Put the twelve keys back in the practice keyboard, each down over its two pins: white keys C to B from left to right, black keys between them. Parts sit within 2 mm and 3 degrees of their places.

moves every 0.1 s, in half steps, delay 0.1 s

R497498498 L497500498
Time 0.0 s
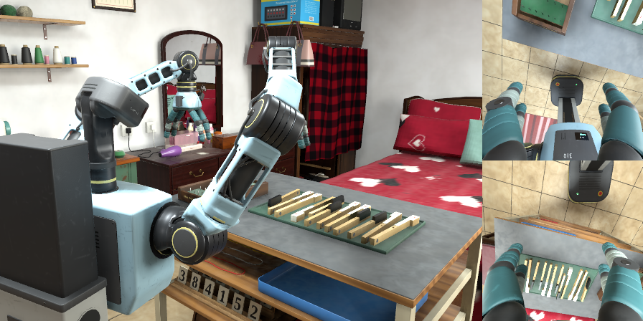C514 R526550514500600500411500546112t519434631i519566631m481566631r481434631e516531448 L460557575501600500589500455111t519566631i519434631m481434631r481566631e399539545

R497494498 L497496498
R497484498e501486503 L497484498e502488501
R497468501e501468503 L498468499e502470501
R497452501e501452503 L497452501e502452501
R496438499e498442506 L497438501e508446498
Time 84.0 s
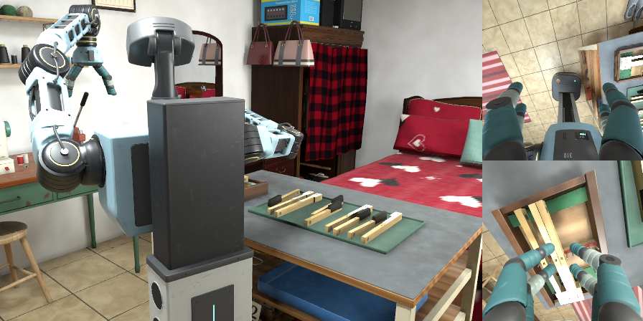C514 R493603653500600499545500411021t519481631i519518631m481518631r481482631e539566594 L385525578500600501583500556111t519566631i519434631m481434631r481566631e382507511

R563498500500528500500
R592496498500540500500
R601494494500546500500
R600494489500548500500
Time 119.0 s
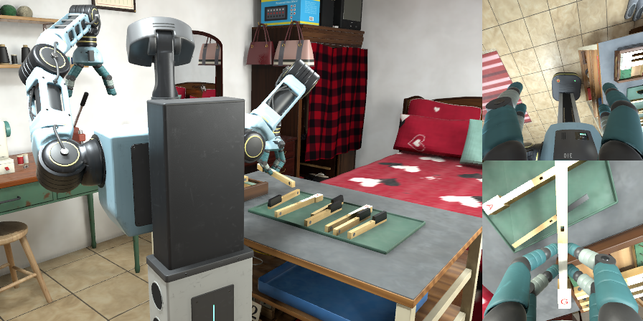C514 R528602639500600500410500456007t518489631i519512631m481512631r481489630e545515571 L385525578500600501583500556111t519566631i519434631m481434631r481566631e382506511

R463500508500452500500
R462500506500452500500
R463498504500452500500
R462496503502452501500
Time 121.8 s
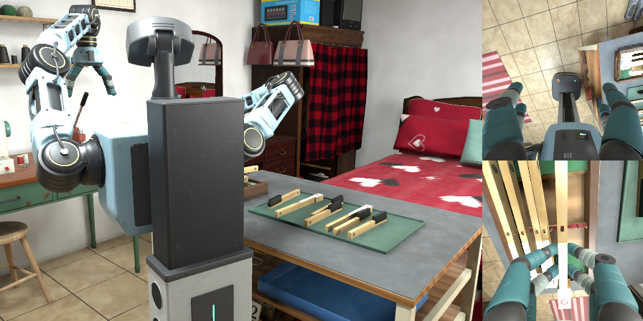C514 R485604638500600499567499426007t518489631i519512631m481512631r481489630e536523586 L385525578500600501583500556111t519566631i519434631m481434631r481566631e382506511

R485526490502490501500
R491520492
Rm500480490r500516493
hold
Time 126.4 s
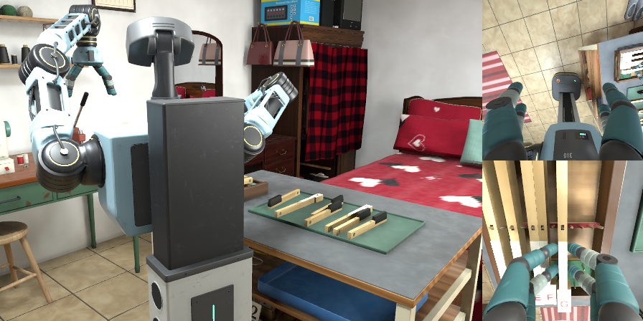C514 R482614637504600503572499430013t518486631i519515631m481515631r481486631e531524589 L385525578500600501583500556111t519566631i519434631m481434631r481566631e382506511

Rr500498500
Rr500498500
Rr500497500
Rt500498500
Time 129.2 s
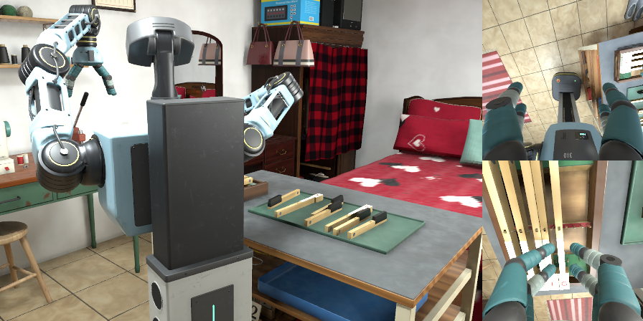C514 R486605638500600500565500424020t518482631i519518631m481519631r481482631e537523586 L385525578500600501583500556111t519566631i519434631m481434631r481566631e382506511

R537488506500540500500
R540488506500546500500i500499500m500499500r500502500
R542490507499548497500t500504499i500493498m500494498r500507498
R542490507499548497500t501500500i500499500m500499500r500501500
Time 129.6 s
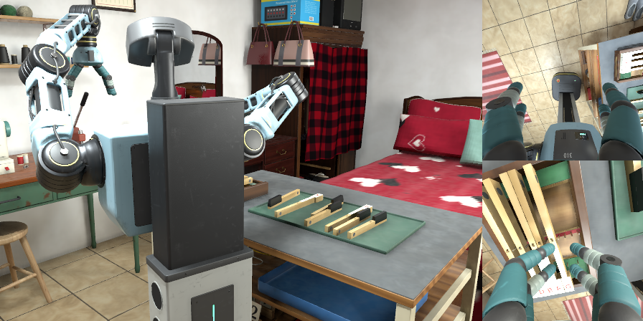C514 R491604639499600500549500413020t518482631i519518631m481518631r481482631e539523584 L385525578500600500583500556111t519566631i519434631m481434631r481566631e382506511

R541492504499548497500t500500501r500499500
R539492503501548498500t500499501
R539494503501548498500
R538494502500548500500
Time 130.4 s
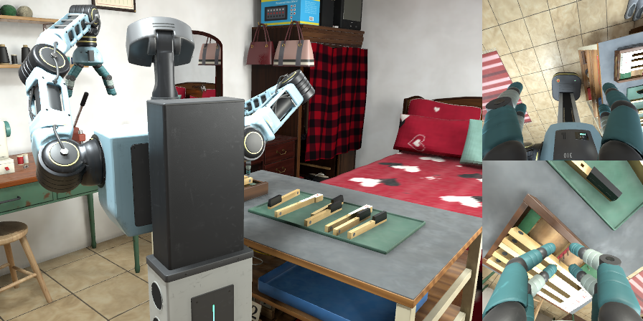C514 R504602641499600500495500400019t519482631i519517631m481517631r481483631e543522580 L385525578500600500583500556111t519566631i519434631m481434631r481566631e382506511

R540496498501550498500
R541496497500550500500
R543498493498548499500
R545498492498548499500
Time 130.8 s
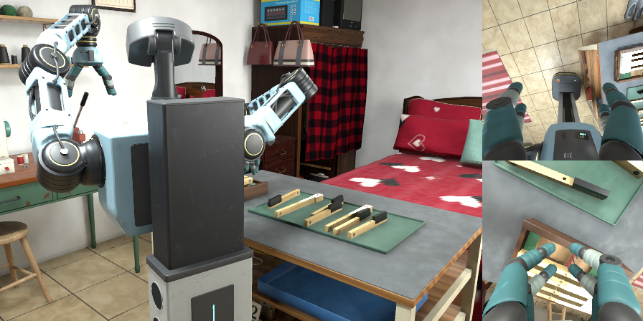C514 R511602641499600500467500405019t519482631i519518631m481517631r481483631e545520577 L385525578500600500583500556111t519566631i519434631m481434631r481566631e382506511

R545498492499548497500
R545498492501548498500
R545498492501548498500
R543498491500548500500
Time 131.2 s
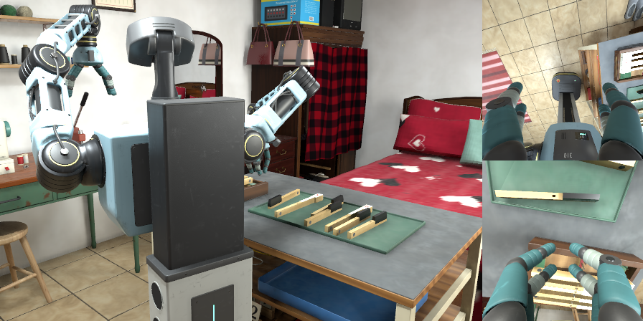C514 R519602640500600500440500420019t519482631i519518631m481517631r481483631e546518573 L385525578500600500583500556111t519566631i519434631m481434631r481566631e382507511

R543496491500550500500
R542496488500548500500
R541496487501548498500
R540496484501548498500
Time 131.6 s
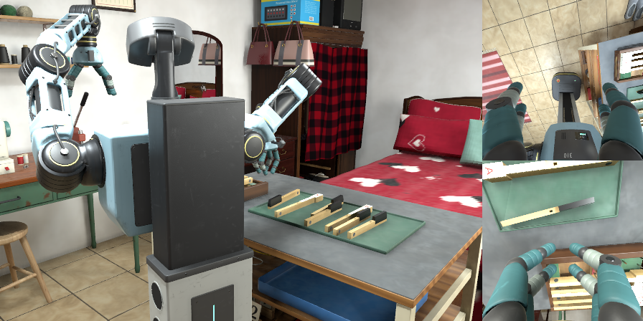C514 R525602639499600500422500437019t519482631i519518631m481517631r481483631e546517571 L385525578500600500583500556111t519566631i519434631m481434631r481566631e382507511

R540496481499550497500
R539496478498548499500
R538498477500548500500
R535500478500548500500
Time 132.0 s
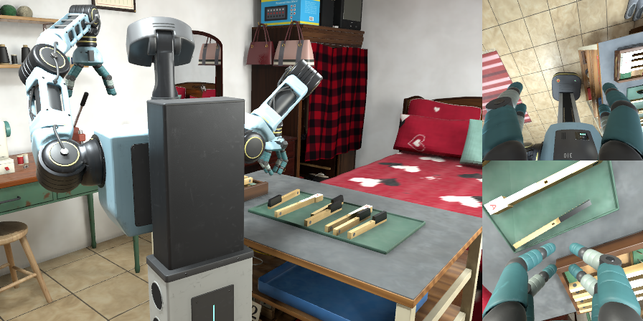C514 R533601636500600500407500464019t519482631i519518631m481517631r481483631e546513568 L385525578500600500583500556111t519566631i519434631m481434631r481566631e382507511

R535502478500548500500
R535504478500548500500
R535506478500548500500
R536508479501550498500
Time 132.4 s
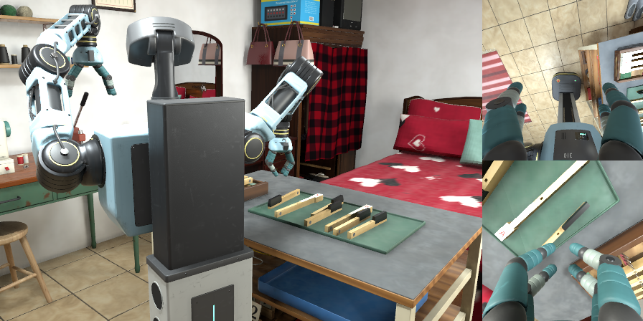C514 R539602633500600500400500491019t519482631i519518631m481517631r481483631e546511565 L385525578500600500583500556111t519566631i519434631m481434631r481566631e382507511

R538512477500550500500
R540514477498548499500
R540516477500548500500
R540518477499548497500e502500497
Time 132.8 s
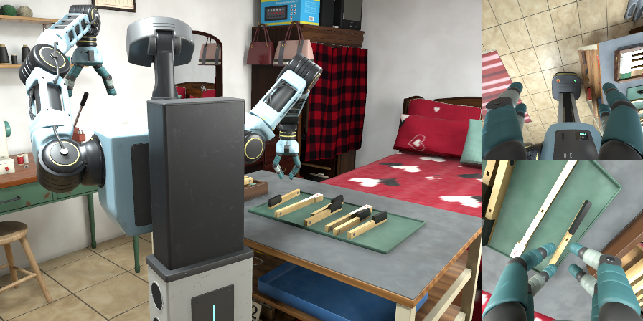C514 R545604630500600500402500519019t519482631i519518631m481517631r481483631e545510564 L385525578500600500583500556111t519566631i519434631m481434631r481566631e382507511

R540520477501548498500
R543522476500548500500
R545526477500546500500
R542530478500542500500
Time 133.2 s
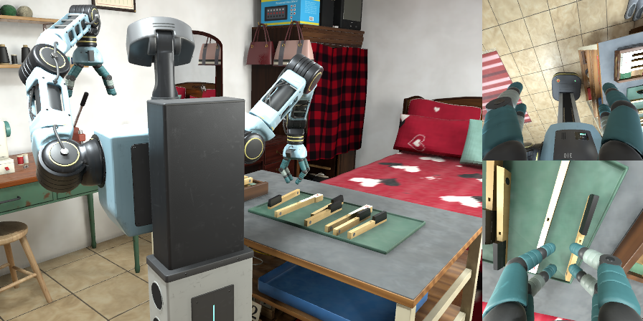C514 R551607627500600500409500542019t519482631i519518631m481517631r481483631e546510563 L385525578500600500583500556111t519566631i519434631m481434631r481566631e382507511

R535538478501536498500
R528544478501530498500
R522542479500524500500
R515534481500518500500
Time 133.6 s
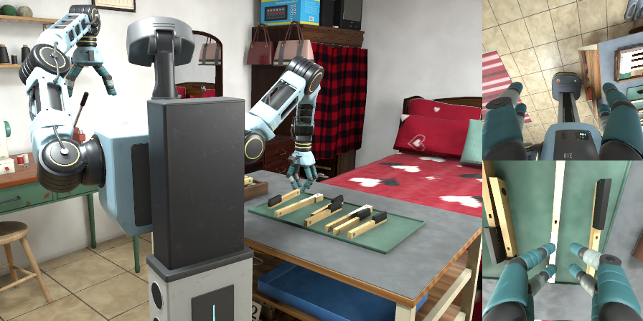C514 R557614624500600501421500561019t519482631i519518631m481517631r481483631e546511564 L385525578500600501583500556111t519566631i519434631m481434631r481566631e382507511

R511520488
hold
R501502496
hold
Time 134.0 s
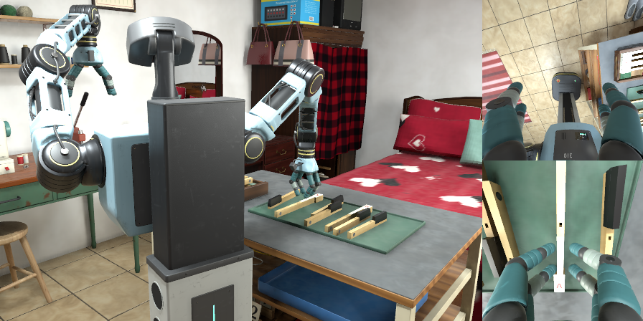C514 R560618622500600500426500567019t519482631i519518631m481517631r481483631e547513565 L385525578500600501583500556111t519566631i519434631m481434631r481566631e382507511

hold
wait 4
R501502496500502500500
R503506492500504500500
R503512492
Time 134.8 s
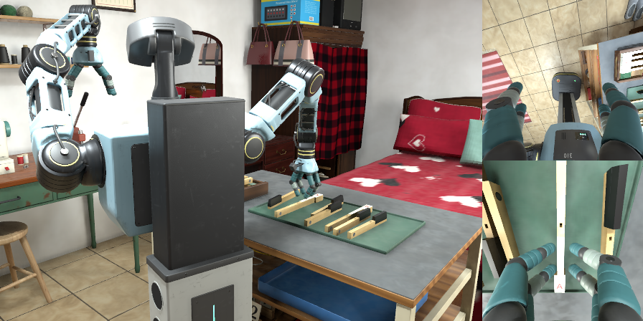C514 R560619621500600500426500568019t519482631i519518631m481517631r481483631e547513565 L385525578500600501583500556111t519566631i519434631m481434631r481566631e382507511

R505516493500504500500
R502520494
R502522494
R501522496
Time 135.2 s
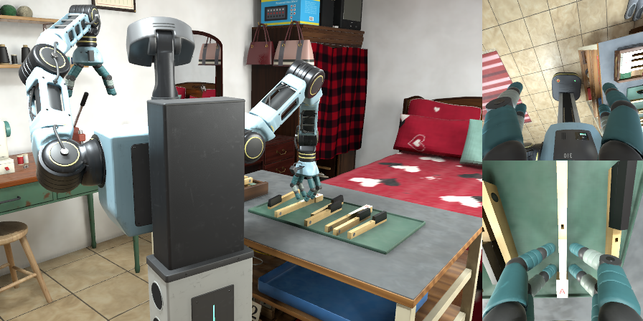C514 R560622621500600500428500569019t519482631i519518631m481517631r481483631e548514566 L385525578500600501583500556111t519566631i519434631m481434631r481566631e382507511

R499520497
R499514497
R499510497
hold
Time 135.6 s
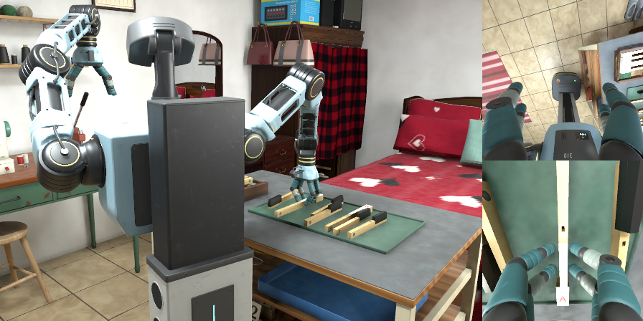C514 R560625621500600500428500569019t519482631i519518631m481517631r481483631e548516568 L385525578500600501583500556111t519566631i519434631m481434631r481566631e382507511

hold
hold
Rt500506499i500495500m500496500r500504500
hold
Rt500505500m500496500r500505500
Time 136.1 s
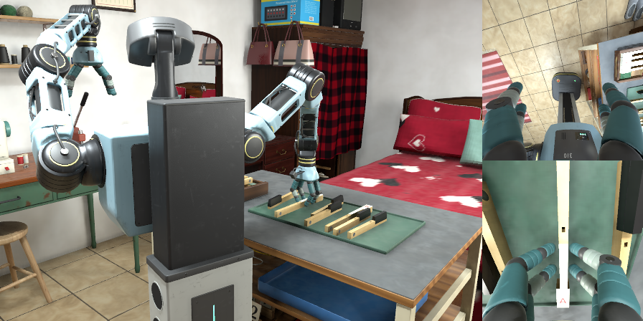C514 R560626621500600500428500569014t519485631i519516631m481516631r481484631e548516568 L385525578500600501583500556111t519566631i519434631m481434631r481566631e382507511

Rt500504500i500495500m500496500r500505500
Rt500499500i500500499m500501500r500505500
Rt500502499i500496499m500497499r500503499
Rt500507497i500489496m500489496r500510496
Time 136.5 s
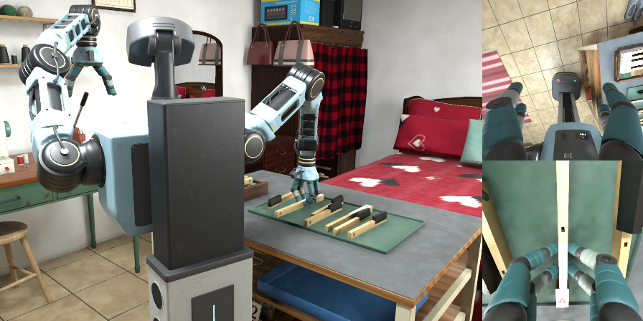C514 R560626621500600500428500569011t519487631i519514631m481514631r481488632e548516568 L385525578500600501583500556111t519566631i519434631m481434631r481566631e382507511

Rt500512495i500482492m500482492r500516492
Rt500513495i500481491m500481491r500518491
Rr500518491
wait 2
R499496497
R498494499
R498490499
R498486499
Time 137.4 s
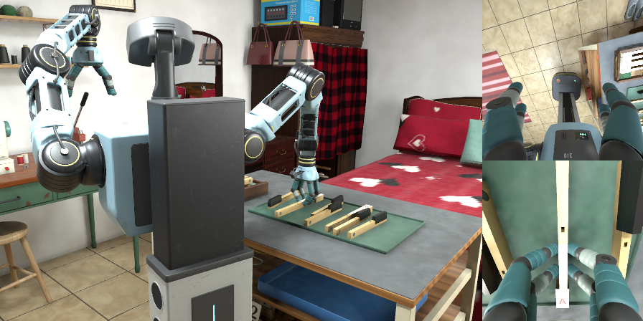C514 R560625621500600500428500569007t519489631i519512631m481512631r481489631e548516568 L385525578500600501583500556111t519566631i519434631m481434631r481566631e382507511

R499482497
R499478497
R499474497
R499470497
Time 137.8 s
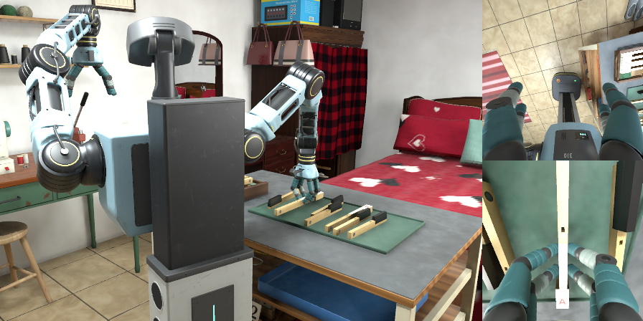C514 R560623621500600500428500569007t519489631i519512631m481512631r481489631e547514567 L385525578500600500583500556111t519566631i519434631m481434631r481566631e382507511

R500468500
R500464500
R496458502500496500500
R489450505500488500500
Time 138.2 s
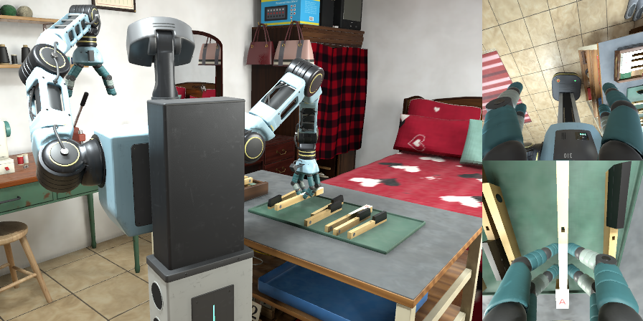C514 R560618621500600500427500569007t519489631i519512631m481512631r481489631e546511565 L385525578500600500583500556111t519566631i519434631m481434631r481566631e382507511

R480448511500478500500
R471452517500468500500
R466460518500462500500
R462468520500456500500
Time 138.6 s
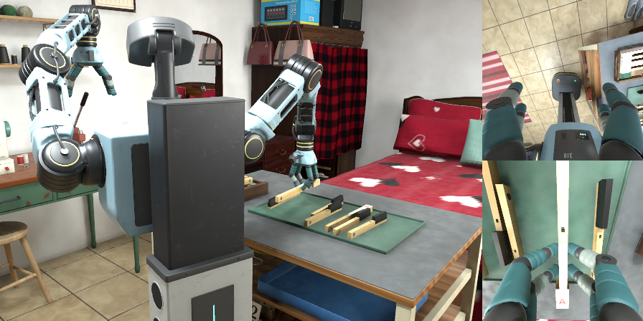C514 R557610623501600500419500559007t519489631i519512631m481512631r481489631e545509562 L385525578500600500583500556111t519566631i519434631m481434631r481566631e382507511

R463474518500454500500
R464476517500452500500
R465478515500452500500
R467480513499450502500
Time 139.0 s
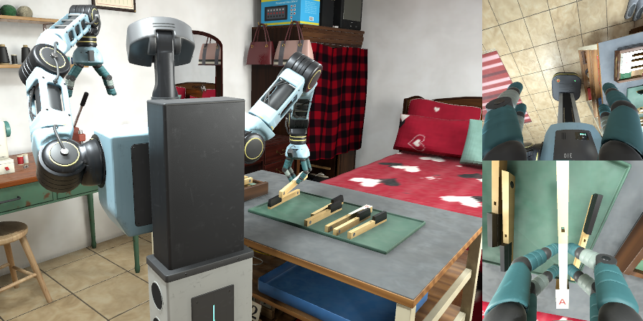C514 R551606627501600501407501536007t519489631i519512631m481512631r481489631e545509562 L385525578500600500583500556111t519566631i519434631m481434631r481566631e382507511

R468482512499452502500
R468484512499452502500
R468486512500452500500
R467488513500452500500e513514506
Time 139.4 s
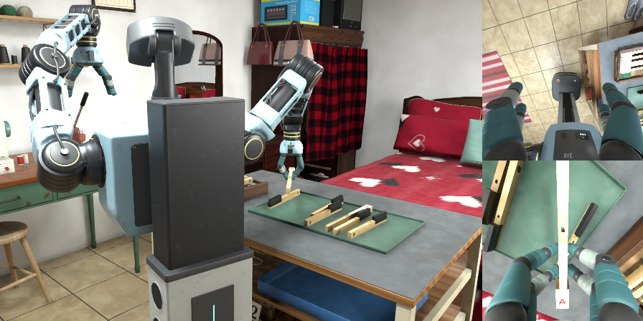C514 R546603629500600500400500509007t519489631i519512631m481512631r481489631e546510563 L385525578500600501583500556111t519566631i519434631m481434631r481566631e382507511

R467490513502452501500
R467492513502452501500
R465494512502452501500
R463496511500452500500
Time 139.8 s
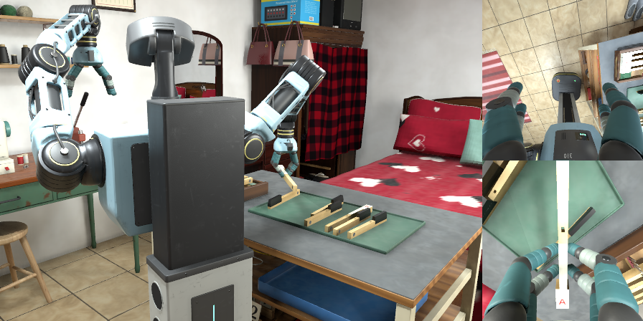C514 R540602632500600501402500481007t519489631i519512631m481512631r481489631e548512564 L385525578500600501583500556111t519566631i519434631m481434631r481566631e382506511

R460496512500452500500
R460496512500450500500
R462498510500452500500
R462498510500452500500
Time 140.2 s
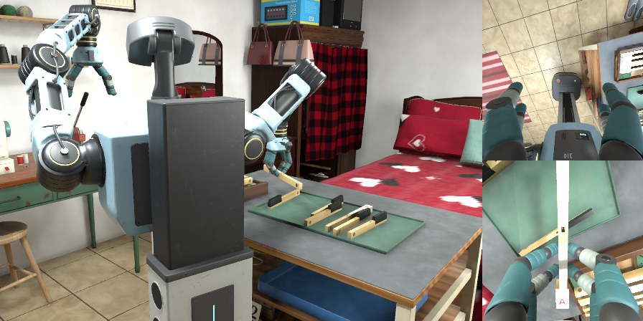C514 R534601634500600500411500455007t519489631i519512631m481512631r481489631e548514566 L385525578500600501583500556111t519566631i519434631m481434631r481566631e382506511

R460500509500452500500
R460498509502452501500
R459500506502452501500
R461498504502452501500
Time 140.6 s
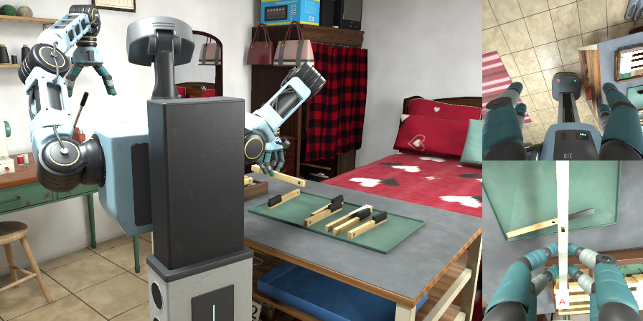C514 R528602636500600500424500435007t519489631i519512631m481512631r481489631e549516568 L385525578500600501583500556111t519566631i519434631m481434631r481566631e382506511

R458498500500452500500
R457498499500452500500
R456498497500452500500
R458500498500450500500
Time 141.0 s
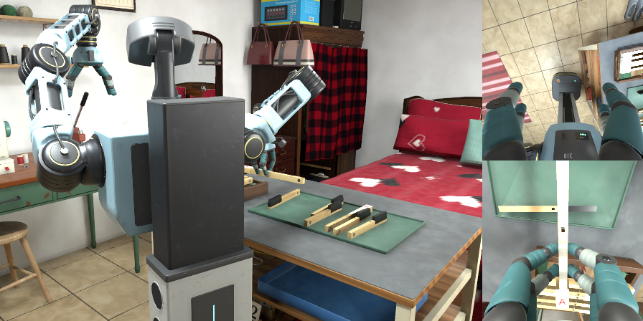C514 R521602637500600500448500415007t519489631i519512631m481512631r481489631e549519571 L385525578500600501583500556111t519566631i519434631m481434631r481566631e382506511

R461498497500450500500
R461498497499452502500t500512494i500481490r500517492
R462498496499452502500
R462498496501452503500
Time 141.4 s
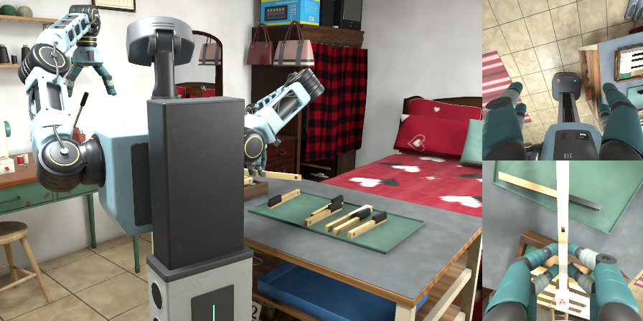C514 R514602637500600500474500403007t519489631i519512631m481512631r481489631e549521574 L385525578500600501583500556111t519566631i519434631m481434631r481566631e382506511

R462498496502452501500
R459498496502452501500
R459498496500452500500
R459500496500452500500
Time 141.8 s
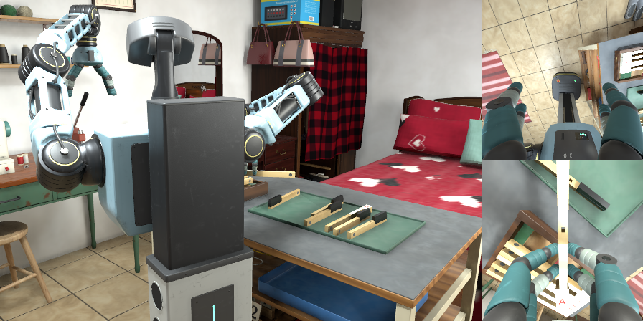C514 R509602637499600500498500400007t519489630i519512631m481512631r481489631e549523575 L385525578500600501583500556111t519566631i519434631m481434631r481566631e382506511

R460500494500452500500
R461500493502452501500
R461500490502452501500
R459502489502452501500
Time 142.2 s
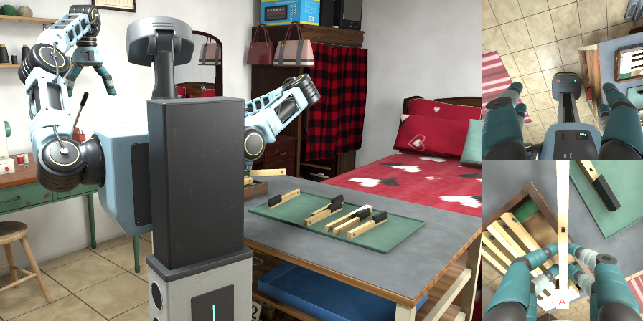C514 R502602636500600500525500403007t519489630i519512631m481512631r481489631e547525578 L385525578500600501583500556111t519566631i519434631m481434631r481566631e382506511

R457504488500452500500
R457504488500452500500
R457506488500454500500
R461506486501458503500
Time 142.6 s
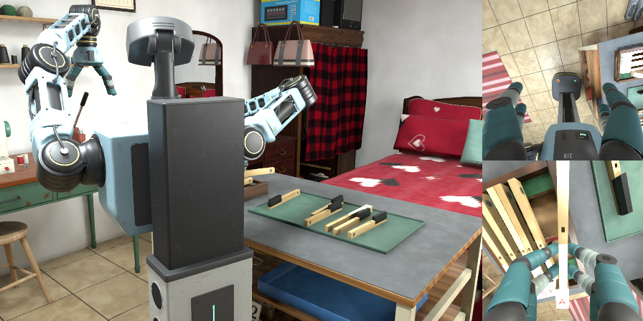C514 R494603635500600500554500416007t519489630i519512631m481512631r481489631e544526582 L385525578500600501583500556111t519566631i519434631m481434631r481566631e382506511

R466512486501466503500
R470520487501472503500
R478524490500482500500
R486526493500488500500
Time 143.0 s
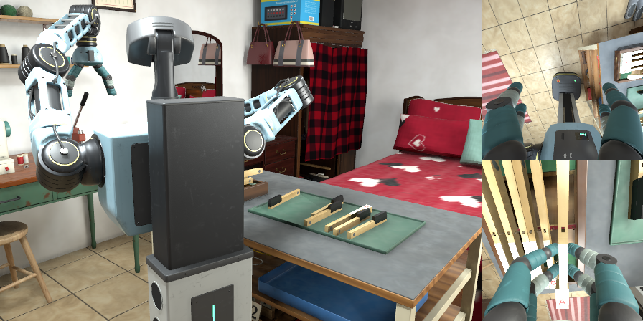C514 R489605633499600499568500427007t519489630i519512631m481512631r481489631e543526583 L385525578500600501583500556111t519566631i519434631m481434631r481566631e382506511

hold
R498508496
hold
hold
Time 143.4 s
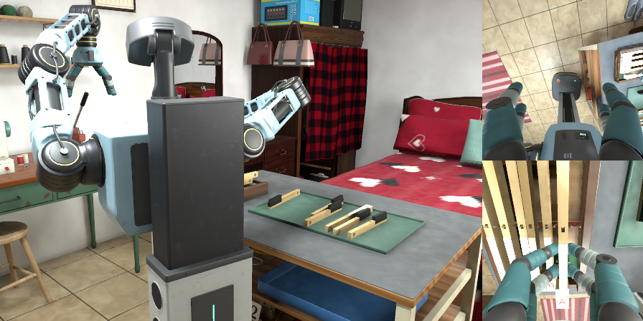C514 R487609633499600499572500431007t519489630i519512631m481512631r481489631e541527585 L385525578500600500583500556111t519566631i519434631m481434631r481566631e382506511

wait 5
R498498496
R499498494501500498500
R497500493
R499502494
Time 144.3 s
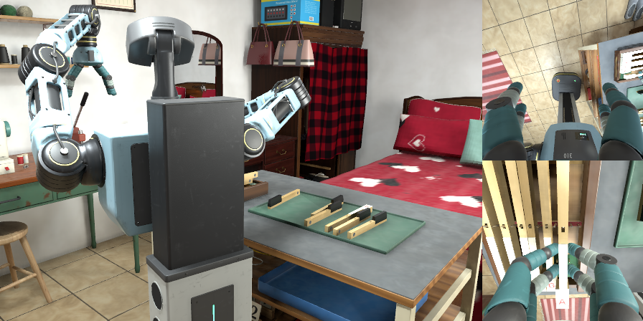C514 R487609632499600499572500431007t519489630i519512631m481512631r481489631e541527585 L385525578500600500583500556111t519566631i519434631m481434631r481566631e382506511

R499504494
hold
R499502494
R499504494
